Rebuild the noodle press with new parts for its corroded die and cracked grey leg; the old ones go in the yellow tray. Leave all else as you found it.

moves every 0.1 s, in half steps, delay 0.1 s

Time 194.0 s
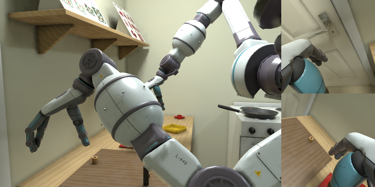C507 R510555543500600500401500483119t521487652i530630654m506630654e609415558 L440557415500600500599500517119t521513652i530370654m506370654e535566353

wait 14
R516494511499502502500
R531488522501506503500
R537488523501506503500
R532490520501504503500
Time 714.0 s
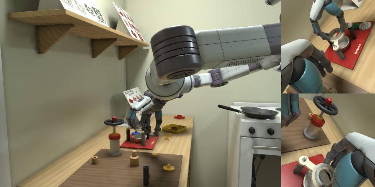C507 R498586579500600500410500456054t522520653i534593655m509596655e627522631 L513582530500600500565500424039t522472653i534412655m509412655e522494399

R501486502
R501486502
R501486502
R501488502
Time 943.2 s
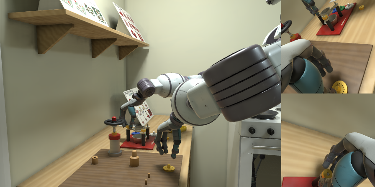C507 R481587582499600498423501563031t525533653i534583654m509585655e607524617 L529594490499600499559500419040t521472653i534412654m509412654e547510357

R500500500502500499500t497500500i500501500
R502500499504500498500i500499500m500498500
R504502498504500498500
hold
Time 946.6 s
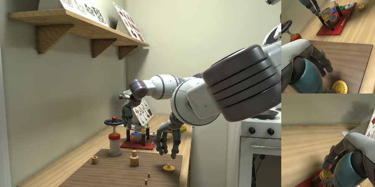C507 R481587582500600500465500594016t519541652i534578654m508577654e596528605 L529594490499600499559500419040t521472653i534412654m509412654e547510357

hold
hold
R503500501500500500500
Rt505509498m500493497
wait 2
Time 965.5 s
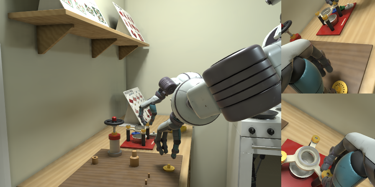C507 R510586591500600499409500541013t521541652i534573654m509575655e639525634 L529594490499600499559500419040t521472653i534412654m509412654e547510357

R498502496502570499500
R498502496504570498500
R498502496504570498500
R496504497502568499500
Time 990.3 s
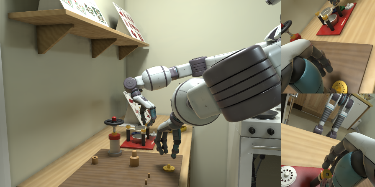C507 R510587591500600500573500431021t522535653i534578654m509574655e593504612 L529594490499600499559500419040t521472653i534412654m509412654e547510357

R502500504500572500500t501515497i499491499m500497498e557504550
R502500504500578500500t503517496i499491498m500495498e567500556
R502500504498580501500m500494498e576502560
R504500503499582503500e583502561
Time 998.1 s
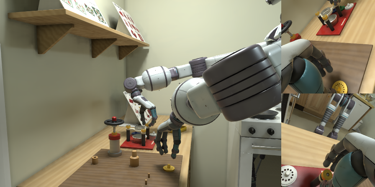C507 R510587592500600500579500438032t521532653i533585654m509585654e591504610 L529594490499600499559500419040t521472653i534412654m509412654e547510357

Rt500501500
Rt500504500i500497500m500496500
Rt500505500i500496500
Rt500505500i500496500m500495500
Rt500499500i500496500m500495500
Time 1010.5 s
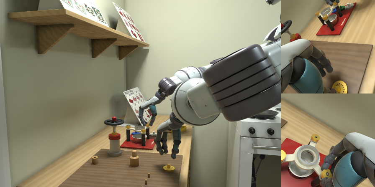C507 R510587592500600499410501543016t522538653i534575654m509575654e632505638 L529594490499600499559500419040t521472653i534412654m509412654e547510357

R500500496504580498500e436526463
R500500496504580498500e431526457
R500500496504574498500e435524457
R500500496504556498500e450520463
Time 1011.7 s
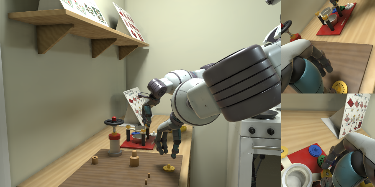C507 R510587591500600500476500597018t522538653i534577655m509575655e613514625 L529594490499600499559500419040t521472653i534412654m509412654e547510357

Rt500503499i499498499m500498499
Rt500499500i500501500m500501500
hold
Rt500499500m500501500
Rt500499500i500501500
Rt500497500i500502500m500503500
Rt500494500i500507499m500508499
Rt500495500i499507499m500509499
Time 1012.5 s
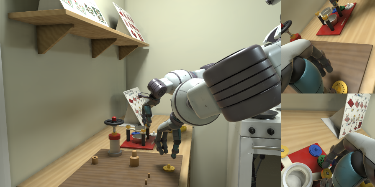C507 R510587591500600500476500597026t522534653i535581654m509580654e613514625 L529594490499600499559500419040t521472653i534412654m509412654e547510357

Rt499498500i499504500
R501500502500496500500m500501501
R501500502500474500500i500499501
R501500502500448500500
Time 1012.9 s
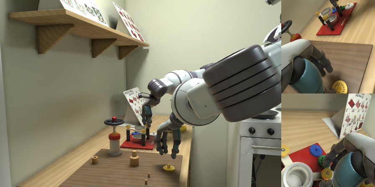C507 R510587591501600500469500595033t522532653i534585655m509585655e614513626 L529594490499600499559500419040t521472653i534412654m509412654e547510357

R501498502498424501500i500499500e560470543
R502498504498406501500e575464549
R504498503498398501500e581464548
R504500503496398502500e575468540
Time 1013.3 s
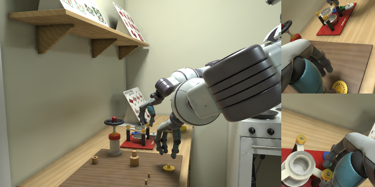C507 R510587591502600501418501558032t521532653i534584655m509585655e627507635 L529594490499600499559500419040t521472653i534412654m509412654e547510357

R501500502496408502500e558470531
R501498502496418502500e540470520
R501500502496426500500e521464514
R499498503496436502500e506460508
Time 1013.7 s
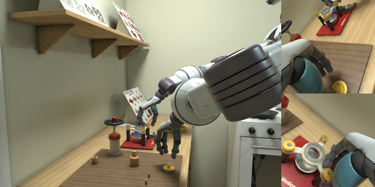C507 R511587591501600502400501506032t521532653i534584655m509585655e635502639 L529594490499600499559500419040t521472653i534412654m509412654e547510357

R499500503496446502500e500468504
R499498503496450500500
R500500504497448499500
R500500504497448499500
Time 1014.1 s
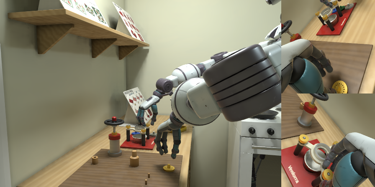C507 R511587592501600501408501461032t521532653i534584655m509585655e634495640 L529594490499600499559500419040t521472653i534412654m509412654e547510357

R499498503498448501500e486510494
R498498501498448501500e479516490
R497498499497446499500e475528486
R497500499499436498500e464536478
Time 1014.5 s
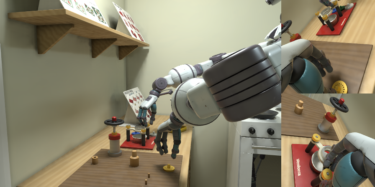C507 R510587592500600500429500429032t521532653i534584655m509585655e631499638 L529594490499600499559500419040t521472653i534412654m509412654e547510357

R498502501499428498500e450534472
R498500501499418498500e433526462
R500502500499406498500e414522450
R496498497499400498500e398512437
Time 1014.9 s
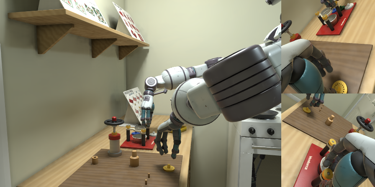C507 R510587592499600500482500402032t521532653i534584655m509585655e618505631 L529594490499600499559500419040t521472653i534412654m509412654e547510357

R498500496501396497500e393504427
R496500497503396496500e396498423
R496498497503396496500e402492422
R501502497503410496500e421492433
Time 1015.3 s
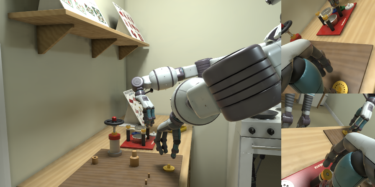C507 R510587592498600499546500411032t521532653i534584655m509585655e603505620 L529594490499600499559500419040t521472653i534412654m509412654e547510357

R499496498503434496500e449488452
R500496500504460498500e469490471
hold
R501498502504496498500
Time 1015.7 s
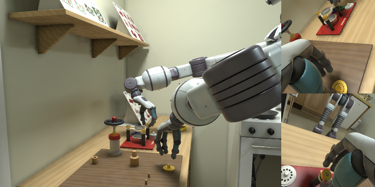C507 R510587591499600499578500438032t521532653i534584655m509585655e592504610 L529594490499600499559500419040t521472653i534412654m509412654e547510357

R501500502
R500502500
hold
hold
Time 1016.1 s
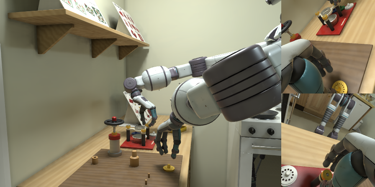C507 R510587592500600500579500438032t521532653i534584655m509585655e591504610 L529594490499600499559500419040t521472653i534412654m509412654e547510357

Rt500502501i500496500m500496500
Rt500503501i500495500m500495500
Rt500504500i500495500m500494500
Rt500506500i500495500m500494500
Rt500506500i500495500m500494500
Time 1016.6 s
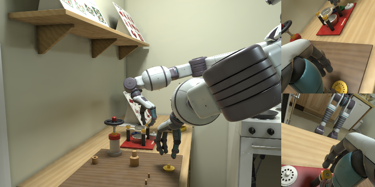C507 R510587592500600500579500438024t522535654i534579655m509580655e591504610 L529594490499600499559500419040t521472653i534412654m509412654e547510357

Rt500500499i500495500m500494500
Rt500504499i500498500m500498499
Rt501510498i499497499m500497498
Rt501516496i499495498m500495497
Rt501516496i499494498m500494497
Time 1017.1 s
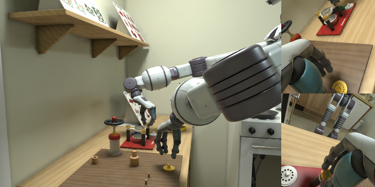C507 R510587592500600500579500438018t522537654i534576655m509576655e591504610 L529594490499600499559500419040t521472653i534412654m509412654e547510357

R500500500500510500500t501516496i499493498m500492497
R500500500500530500500
R500500500500550500500
R500500500498566501500e548506545
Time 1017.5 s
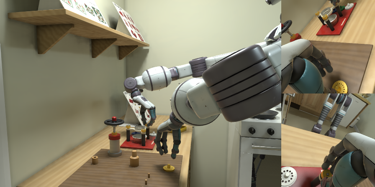C507 R510587592501600501569500428017t521538653i534575655m509575655e594505613 L529594490499600499559500419040t521472653i534412654m509412654e547510357

R502500499498576501500e561504554
R503500501498580501500e573504559
R503500501498580501500e577504559
R503502501499580503500e581502557
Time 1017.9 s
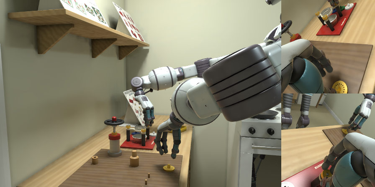C507 R510587592501600501521500402017t521538654i534575655m509575655e607505624 L529594490499600499559500419040t521472653i534412654m509412654e547510357

R503500501499580503500e584496554
R503500501499580503500e581490549
R503500501499580503500e575484545
R503500501499578503500e567476540
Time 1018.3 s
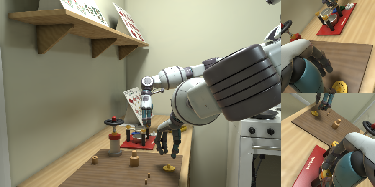C507 R510587592502600501463502407017t521538654i534575655m509575655e623503634 L529594490499600499559500419040t521472653i534412654m509412654e547510357

R502500499497574504500e557470532
R502500499497566504500t503515496m499492497e541464524
R502500499499558503500e524452517
R501502497501554502500e513450512
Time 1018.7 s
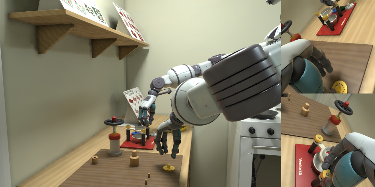C507 R510587592501600500422501438017t521538654i534575655m509575655e631495639 L529594490499600499559500419040t521472653i534412654m509412654e547510357

R502500499501550502500e511466508
R504502498501548502500e517500507
R503502496500550500500e522536504
R503502496502554499500e526564502
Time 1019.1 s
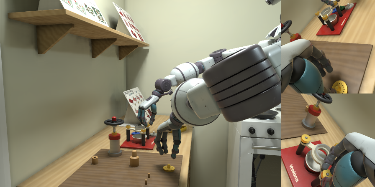C507 R510587592501600500406501466016t522538654i534575655m509575655e633491640 L529594490499600499559500419040t521472653i534412654m509412654e547510357

R504502498503560501500e521570496
R502502499503568501500
R501502497503574501500
R501502497503578501500i498492497
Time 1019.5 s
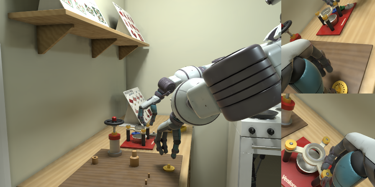C507 R510587592501600499401501517016t522539653i534576655m509576655e635505639 L529594490499600499559500419040t521472653i534412654m509412654e547510357

R501502497503580501500e456530475
R500502496504580498500e443526471
R500502496504580498500e434526464
R499502498504580498500e432528459
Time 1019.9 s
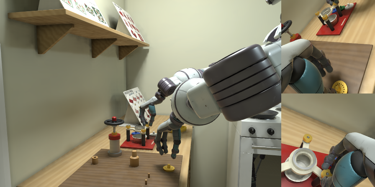C507 R510587591500600498427501568016t522539653i534576655m509575655e626511633 L529594490499600499559500419040t521472653i534412654m509412654e547510357

R499502498504578498500e430518455
R501502497504564498500e438508462
R501502497504546498500e456506471
R501502497503524496500
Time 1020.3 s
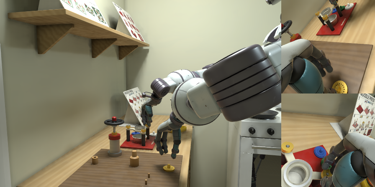C507 R510587591499600499466501594016t522539653i534576655m509575655e617514627 L529594490499600499559500419040t521472653i534412654m509412654e547510357

hold
R502502499
R502502499502500499500
hold
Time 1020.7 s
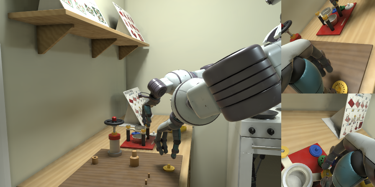C507 R510587591500600500476501597016t522539653i534576655m509575655e613514625 L529594490499600499559500419040t521472653i534412654m509412654e547510357

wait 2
Rt501510497i499493498m500494497
Rt500504499i499498499m500498499
Rt500499500i500501500m500501500
hold
Rt500499500i500501500
Rt500499500m500501500
Rt500497500i499503500m500503500
Rt500493500i499507500m500508500
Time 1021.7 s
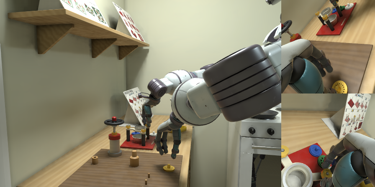C507 R510587591500600500476500597022t522537653i535579655m509578655e613514625 L529594490499600499559500419040t521472653i534412654m509412654e547510357

Rt500495500i499507500
hold
Ri500500499m500500499
Ri500498500
R498500501500496500500
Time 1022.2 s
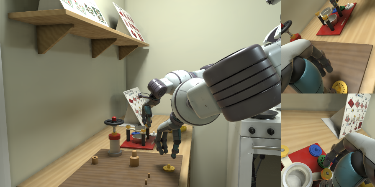C507 R510587591501600500476500597033t522532653i534585654m509584654e613514625 L529594490499600499559500419040t521472653i534412654m509412654e547510357

R498500501500476500500
R501500502500448500500
R504500503498422501500e564470546
R504498503498406501500e578464552
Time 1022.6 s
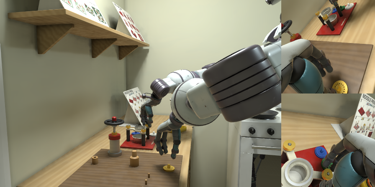C507 R510588591501600501452500588032t522532653i534584655m509584654e617513628 L529594490499600499559500419040t521472653i534412654m509412654e547510357

R504498503496398502500e581464548
R503500501496396502500e575466540
R501498502496406502500e558468531
R501498502496418502500e538470521
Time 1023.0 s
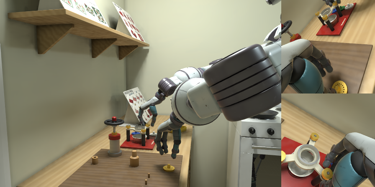C507 R511587591501600501406501533032t522532653i534584655m509584654e631506637 L529594490499600499559500419040t521472653i534412654m509412654e547510357

R501500502496426502500e519460515
R499498503496436502500e505460509
R499496503496444500500e497470504
R499500503496448500500e496486500
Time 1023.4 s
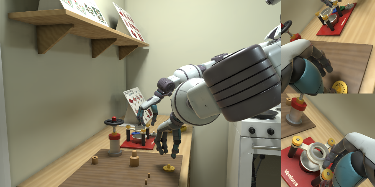C507 R511588591501600501403501478032t522532653i534584655m509584654e635497640 L529594490499600499559500419040t521472653i534412654m509412654e547510357

R497498504498448501500
R499500503498448501500
R498500501497448499500e491538491
R498500501497446499500e490560485
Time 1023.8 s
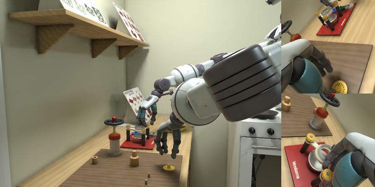C507 R510587592500600501418501443032t522532653i534584655m509584654e634499639 L529594490499600499559500419040t521472653i534412654m509412654e547510357

R500500500497448499500e486568480
R500500500497452499500e481554480
R500502500499464498500
R499500498500480500500
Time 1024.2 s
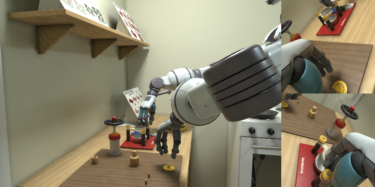C507 R510587592500600500442500419032t522532653i534584655m509584654e630510636 L529594490499600499559500419040t521472653i534412654m509412654e547510357

hold
hold
hold
hold
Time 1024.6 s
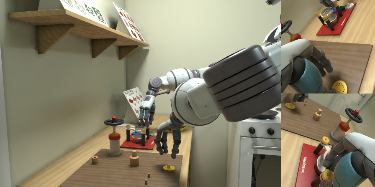C507 R510587592500600500444500417032t522532653i534584655m509584654e630510635 L529594490499600499559500419040t521472653i534412654m509412654e547510357

hold
hold
R501500502
hold
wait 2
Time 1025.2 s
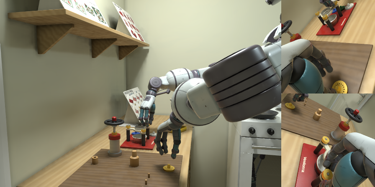C507 R510587592500600500444500417032t522532653i534584655m509584654e630510635 L529594490499600499559500419040t521472653i534412654m509412654e547510357

hold
Rt500502500i500498500m500499500
Rt500505500i500494500m500496500
Rt500505500
Rt500505500i500494500m500496501
Rt500505500i500494500m500496501
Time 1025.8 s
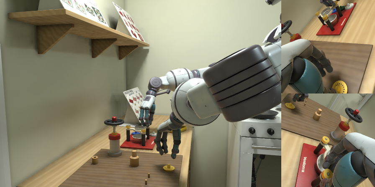C507 R511587592500600500444500417023t522536653i534579655m509581654e630510635 L529594490499600499559500419040t521472653i534412654m509412654e547510357

Rt500505500i500499500m500495500
R498502501500502500500t500502499i499497499m500498499
R500502500500510500500t500507498i499495498m500497498
R500500500500520500500t501510497i499493498m500496498
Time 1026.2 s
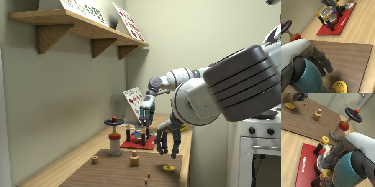C507 R510587592500600500443500418019t522538654i534577655m509578655e630510635 L529594490499600499559500419040t521472653i534412654m509412654e547510357

R501500502500532500500
R501500502500538500500
R498500501500542500500t502511497m500495498
R498500501500542500500t503512497i498494498m500494498
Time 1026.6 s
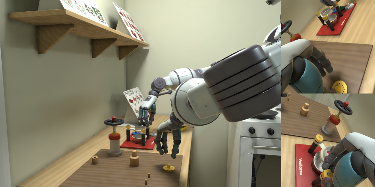C507 R511587592501600500425500433018t520539653i534576655m509578655e634509637 L529594490499600499559500419040t521472653i534412654m509412654e547510357

R498500501501542502500t503513496i498493498m500494497e516476510
R498500501501542502500t504514496m500493497
R499498503501542502500
R499498503500542500500
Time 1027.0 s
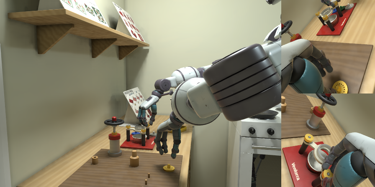C507 R511587592500600500407500463018t520539653i534576655m509578654e638504640 L529594490499600499559500419040t521472653i534412654m509412654e547510357

R499498503500542500500
R499498503501540502500
R499498503503532501500
R498500501502522499500t506514496
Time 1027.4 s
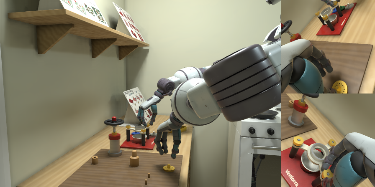C507 R510587591500600500401500489018t520539653i534575655m510579655e639506640 L529594490499600499559500419040t521472653i534412654m509412654e547510357

R499500503502516499500
R501500502500514500500
R501502502500514500500
R501502502500516500500e496502500
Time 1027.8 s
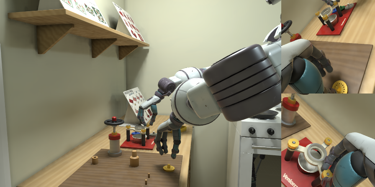C507 R510587591500600499400500500017t521540653i534575655m510579655e639507639 L529594490499600499559500419040t521472653i534412654m509412654e547510357

R501502502502526499500e492504497
R499502503502534499500
R499502503502530499500
R499502503500522500500t506512497m499492497
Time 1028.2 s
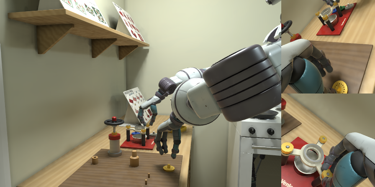C507 R510587591500600500402500519016t519540652i534575655m510579654e637509639 L529594490499600499559500419040t521472653i534412654m509412654e547510357

R499502503500516500500
R499502503502514499500
R500500500500498500500t508513497
hold
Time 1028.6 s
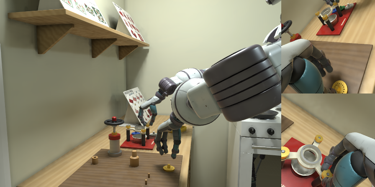C507 R510587591500600499403500526016t520540653i534574655m509578654e636510638 L529594490499600499559500419040t521472653i534412654m509412654e547510357

hold
hold
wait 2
Rt506510497i499495498m500495498
Rt502503499i500498499m500498499
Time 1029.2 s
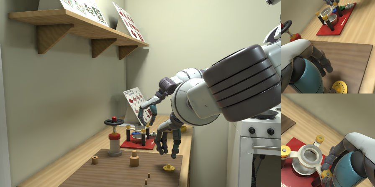C507 R510587591500600499403500524017t521539653i534575654m509578654e637510638 L529594490499600499559500419040t521472653i534412654m509412654e547510357

Rt500499500i500501500m500501500
hold
Rt500499500i499501500m500501500
R500502500i500501500m500501500
Rt501497500i500503500m500503500
Rt501493500i500509500m500507500
Rt501493500i499511500m500507500
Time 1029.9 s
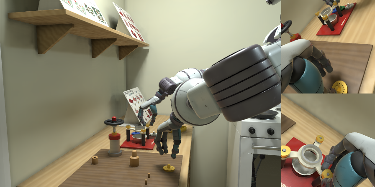C507 R510587591500600499403500524023t520536653i534579655m509581654e637510638 L529594490499600499559500419040t521472653i534412654m509412654e547510357

Rt501496500i499506500m500503500
Ri500501500
Ri500498500m500499500
hold
hold
